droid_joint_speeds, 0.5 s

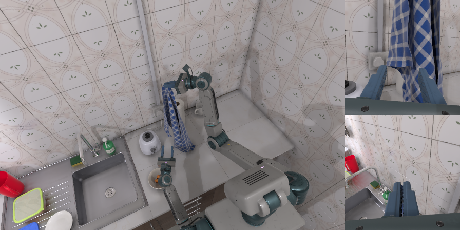R joints 72 -15 84 30 -90 -16, 753 31 1511, 64 71 -31, 74 -67 0, 2. L joints 3 -4 109 66 -32 -65, 635 118 1093, 86 -48 15, -48 -88 -3, 48. Torso joints 857. Camera -10 277 2236, 60 -20 -77, -41 -91 -8

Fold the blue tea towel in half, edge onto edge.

[0.02, -0.06, -0.08, -0.05, 0.06, -0.02, 0.98, -0.03, -0.13, -0.21, 1.08, 0.21, -1.19, 0.54, 0.000]
